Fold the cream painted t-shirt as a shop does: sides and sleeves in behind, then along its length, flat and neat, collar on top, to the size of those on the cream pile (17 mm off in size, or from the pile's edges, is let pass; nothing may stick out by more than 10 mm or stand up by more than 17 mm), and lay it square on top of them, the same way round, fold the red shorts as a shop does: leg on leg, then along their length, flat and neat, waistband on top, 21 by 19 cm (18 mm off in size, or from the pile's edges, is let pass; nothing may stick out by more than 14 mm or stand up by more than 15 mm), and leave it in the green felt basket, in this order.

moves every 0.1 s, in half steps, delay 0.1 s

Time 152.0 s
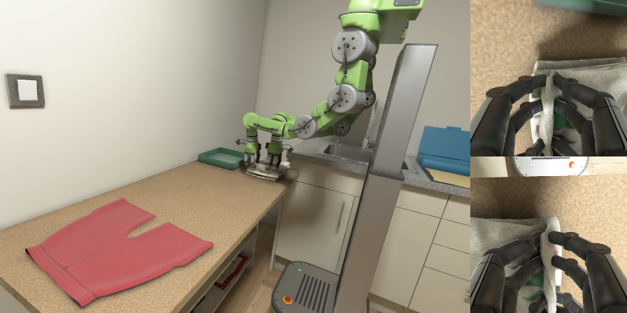C516 R558601553500600502454502411001t518489645i518506643m482510644r482491645e634538561 L533601566514595526543470585002t519510644i518493643m482491644r482509644e578534494

R500500496 L500498496498502501500
R499498494t501519490i500479489m500476487r500526485 L499496494t500484492i500522488m500524487r500476487
R498498492t501507496i500493497m500491496r500510494 L498496492498500501500t500494498i500508497m500510496r500490496
R498498492t501498500i500506503m500503501r500496500 L496498493496500502500t500504501i500494502m500496501r500504501
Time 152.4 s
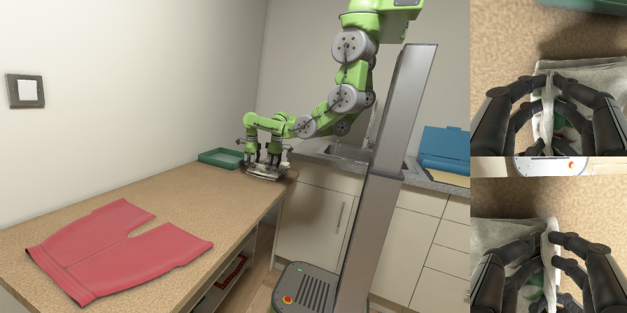C516 R558601552500600502454502411002t518488646i518507643m482510644r482491645e634538561 L533601565514596525544471585002t519511645i518492644m482490645r482510644e578534494

R498498492t501490501i500515504m500511502r500488501 L496498493t499511502i500486503m500488502r500512502
R498496492t500494502i500512504m500509503r500492502 L498496492t499507502i500489503m500491502r500508503
R498496492t500489501i500516502m500513502r500487501 L498496492499500503500t500510501i500487501m500488501r500513502
R498496492t500497500i500505500m500504500r500491501 L498496492t500503500i500496500m500496500r500504500
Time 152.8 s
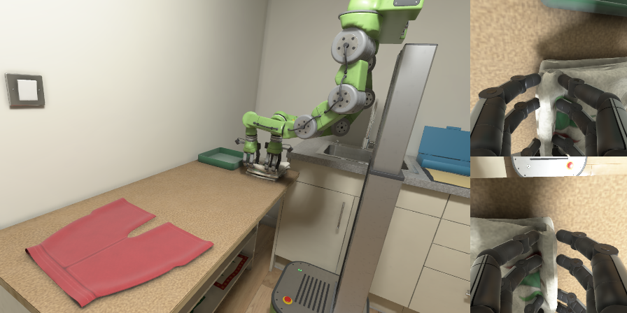C516 R557600550501600502454502411024t518480647i518520647m482520647r482481647e633538560 L531600563513596524544473585024t518520647i518480647m482480647r482520647e578533494

R497496490t500494500i500506500m500506500r500487500 L497494490498500501500t500506500i500494500m500494500r500507500
R494492489t500499500i500501500m500501500r500492500 L496492489t500502500i500498500m500498500r500501500
R493488488t500495500i500504500m500505500r500490500 L496488489t500505500i500495500m500495500r500505500
R495486487m500504500r500499500 L496486489i500496500
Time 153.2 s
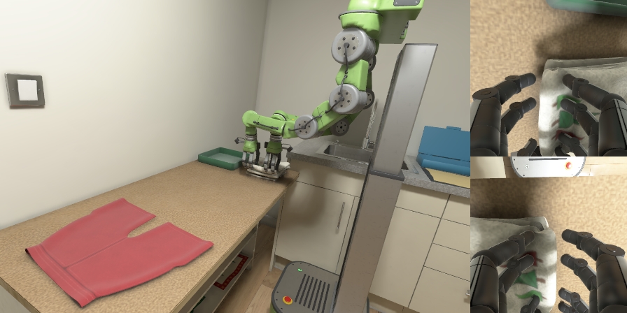C516 R556599548501600502454502411034t518475647i518525647m482524647r482469647e631538560 L530599561513596523544474586034t518525647i518475647m482475647r482525647e578533493

R497488490r500502500 L497488490t500503500
R499492494r500504500 L499492494
R500488496i500501500 L498488496498500501500
R499482494 L497482495
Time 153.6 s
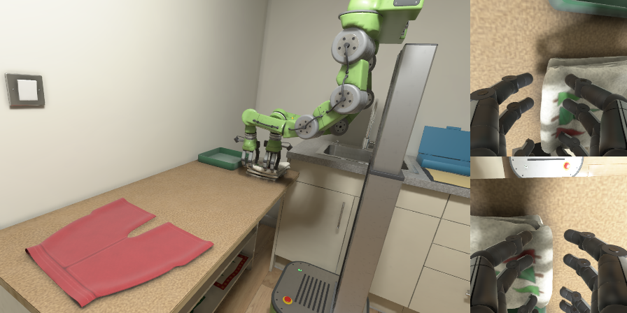C516 R555597547501600502454502411039t518472647i518527647m482528647r482471647e631537559 L530597560513597523544474586039t518528647i518472647m482472647r482528647e578533493

R498474492498500501500 L498472492
R497468490 L497466490498500501500
R497460490 L497460490
R495456491498500501500 L497458490498500501500
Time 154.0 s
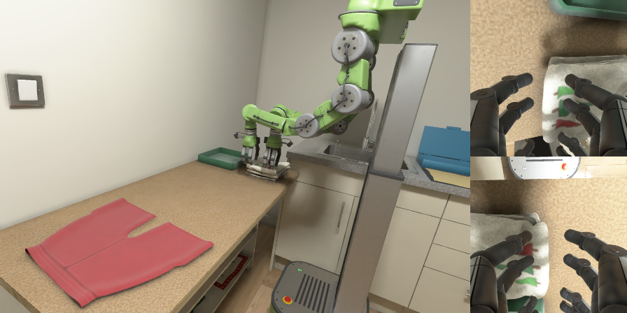C516 R554592545500600501454501411039t518472647i518528647m482528647r482472647e630536559 L529591559512597522544475586040t518528647i518472647m482472647r482528647e578532492

R496452493496500500500 L496452493
R497450495496500500500 L497450495
R495446496496500502500 L495444496497500499500
R494442497496500502500 L494442497
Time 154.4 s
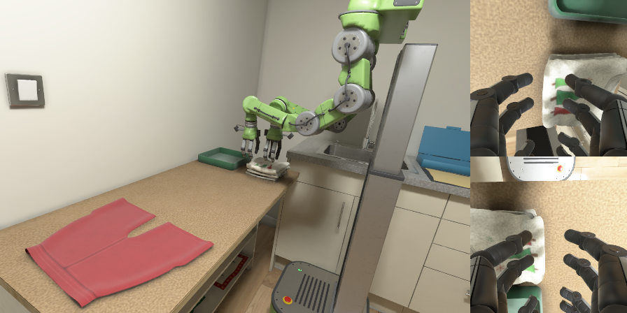C516 R553580544499600498454498411040t518472647i518528647m482528647r482472647e628533559 L528580557511597521545476586040t518528647i518472647m482472647r482528647e577529492

R495446498496500502500 L493446499498500501500
R496454500496500502500 L496454500
R497468499 L497468499498500501500
R500480500 L500480500
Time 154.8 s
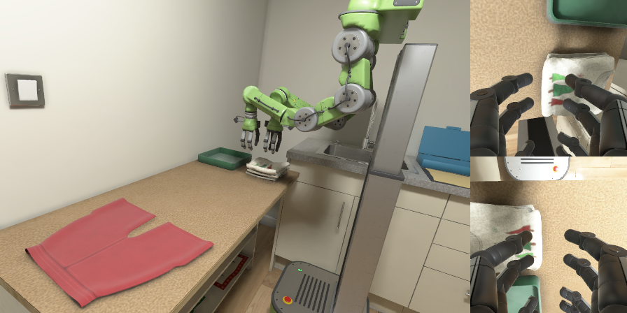C516 R552571544497600496454495411040t518472647i518528647m482528647r482472647e626530559 L526571557511597521544477586040t518528647i518472647m482472647r482528647e576526494

R502490499 L502490499
hold
hold
hold
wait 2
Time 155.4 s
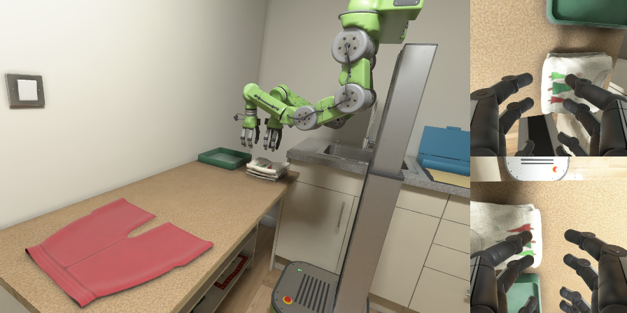C516 R552569543498600496454496411040t518472647i518528647m482528647r482472647e626529559 L526570557511597520545477587040t518528647i518472647m482472647r482528647e576525494

R504500503 L503500501
L504500503
R503500501498500501500
hold
hold
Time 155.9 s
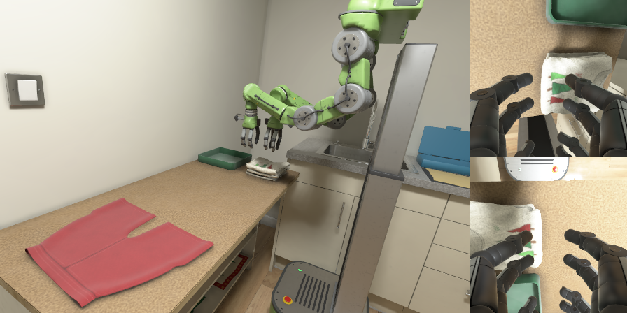C516 R552570544497600495454495411040t518472647i518528647m482528647r482472647e626529559 L526570557511597520545477587040t518528647i518472647m482472647r482528647e576525494

R504498503500498500500t500499500m500501500 L501498497500498500500t500501500m500499500
R504498507502494499500t500498500i500502500m500502500r500498500 L502498495497496499500t500502500i500498500m500498500r500502500
R507496512502490499500 L501498490497490499500
R509494520502484499500t500498500i500503500m500502500r500498500 L501498486495484498500t500502500i500497500m500498500r500503500
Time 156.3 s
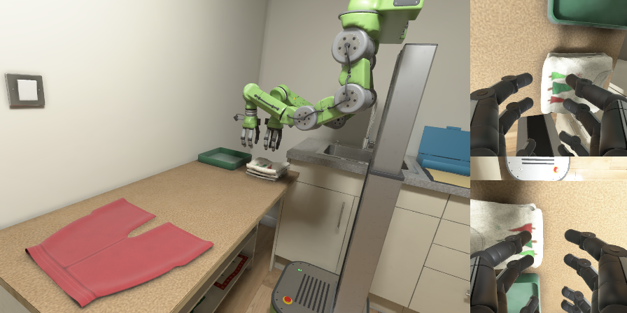C516 R552569545498600496458496410042t518471647i518529647m482529647r482471647e626529559 L526570556511598520541478588042t518529647i518471647m482471647r482529647e576525494

R512494530503478501500t500497500i500503500m500503500r500497500 L502496478495478498500t500503500i500497500m500497500r500503500
R516494537503474501500r500498500 L502496474492474498500
R517492541503470501500t500495500i500505500m500505500r500495500 L501496472492470498500t500505500i500495500m500495500r500505500
R517492543504466498500t500498500i500502500m500503500r500498500 L501496472492468498500t500502500i500498500m500497500r500502500
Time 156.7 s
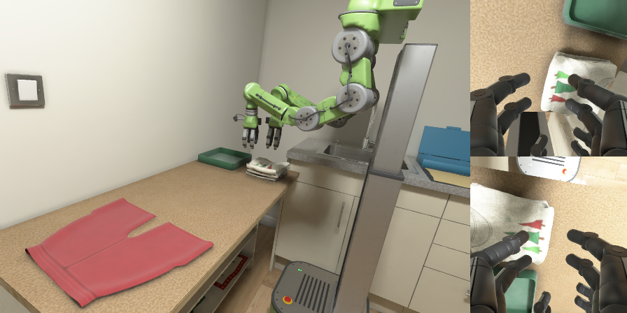C516 R555568553498600497474497403049t518467647i518532647m482532647r482468647e630527561 L526569551509598517524482595049t518533647i518468647m482468647r482532647e577525492

R516492546504464498500t500494500i500506500m500506500r500494500 L502496470492466498500t500506500i500494500m500494500r500506500
R516492546504464498500t500498500i500502500m500503500r500498500 L500496470492466498500t500502500i500497500m500497500r500503500
R518492545504464500500t500493500i500507500m500507500r500493500 L502498470492464498500t500507500i500493500m500493500r500507500
R518494545504466500500t500498500i500503500m500502500r500497500 L500496470492464498500t500502500i500497500m500498500r500503500
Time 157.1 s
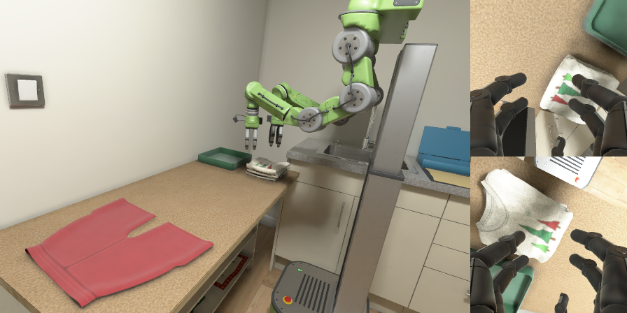C516 R558567562500600499500499400058t518463647i518537647m482537647r482463647e632524562 L526569545507599513500487599058t518537647i518463647m482463647r482537647e579526489

R518494545503466501500t500493500i500508500m500507500r500492500 L502498470492464498500t500507500i500493500m500493500r500507500
R516496546502464499500t500498500i500503500m500502500r500497500 L500498470492466498500t500502500i500497500m500497500r500503500
R516496546502464499500t500493500i500507500m500507500r500493500 L500498470493466499500t500507500i500493500m500492500r500507500
R516496546502464499500t500498500i500502500m500503500r500498500 L501498472493466499500t500502500i500498500m500497500r500502500
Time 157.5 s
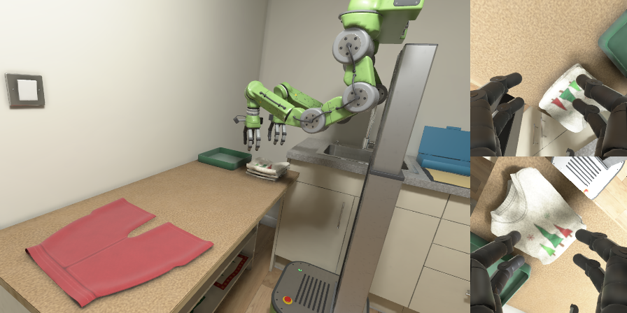C516 R561566572500600499525499403069t518457647i518542647m482542647r482458647e635522563 L525568539505599510475492596069t518543647i518458647m482457647r482542647e581526487

R518496545503464501500t500493500i500507500m500508500r500493500 L501500472493464499500t500507500i500493500m500493500r500507500
R517496543502464499500t500498500i500503500m500503500r500497500 L501500472494464501500t500502500i500497500m500498500r500503500
R515496544500464500500t500493500i500508500m500508500r500492500 L503500471494464501500t500507500i500492500m500493500r500508500
R515496544500464500500t500498500i500503500m500502500r500497500 L503500471496464500500t500502500i500497500m500498500r500503500
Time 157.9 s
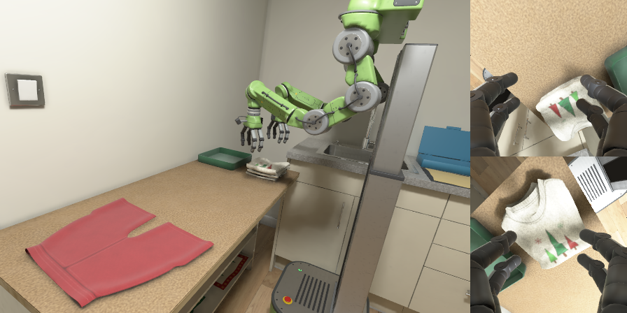C516 R564565581500600500550500413080t518452647i518548647m482548647r482452647e637520564 L525568533503600507451496587080t518548647i518452647m482452647r482548647e583527485

R516496546503464501500t500493500i500507500m500507500r500493500 L501502472495464498500t500507500i500493500m500493500r500507500
R515496544503464501500t500498500i500502500m500502500r500498500 L499502473493466499500t500502500i500498500m500498500r500502500
R515498544502464499500t500493500i500507500m500507500r500493500 L499502473494464501500t500507500i500493500m500493500r500507500
R515498544500466500500t500499500i500501500m500501500r500499500 L502502474495464503500t500501500i500499500m500498500r500501500
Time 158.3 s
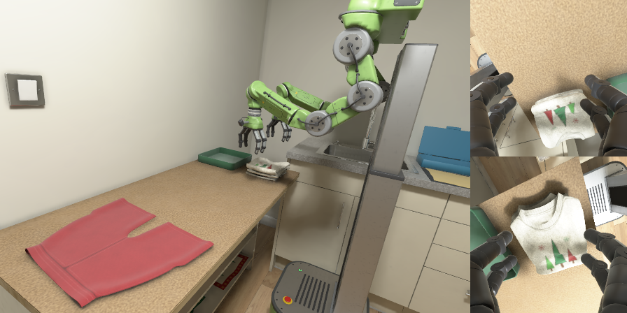C516 R567565591500600500570500429091t518446647i518553647m482553647r482447647e637517564 L525569528502600504430499571091t518554647i518447647m482447647r482553647e585528483

R514496542500466500500t500494500i500506500m500506500r500494500 L503502476496466500500t500506500i500494500m500493500r500506500
R513498536500470500500t500499500i500502500m500502500r500498500e496502505 L502502478496470500500t500501500i500499500m500498500r500501500e501498497
R509498529503474501500t500493500i500507500m500507500r500493500 L501502481496474502500t500507500i500493500m500493500r500507500
R508498523503480501500t500498499i500502499m500502499r500498499 L500502484496480502500t500501500i500498500m500499500r500502500
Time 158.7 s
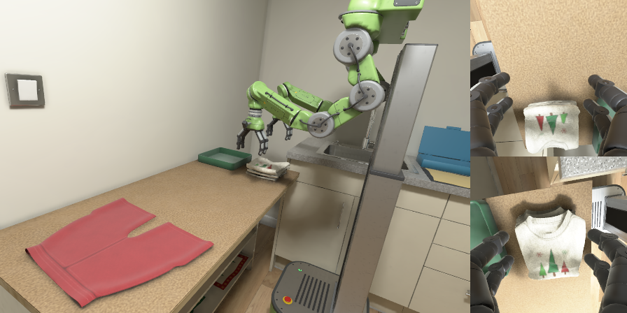C516 R569565598500600499583499444099t518442647i518558647m482557647r482442647e637517565 L525569524501600501417500556099t518558647i518443647m482442647r482557647e586529482

R507498517502486499500t500495499i500505499m500505499r500495499 L500500488498486501500t500505500i500495500m500495500r500505500
R505500509500492500500t500498500
R502498504m500503500r500497500 L503498496500496500500
Ri500501500 Li500499499m500499499
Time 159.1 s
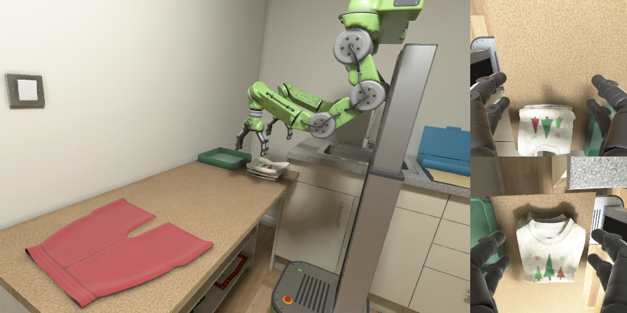C516 R570564601500600500588500452109t518437647i518563646m482563646r482437646e636517566 L525570522500600500412500548109t518563647i518438647m482437647r482562647e587529481

R502498499
hold
Rr500501500
R504500498500502500500
R506500494500504500500t500501500i500499500
R510502490500510500500t500505500i500492501m500493501r500507501
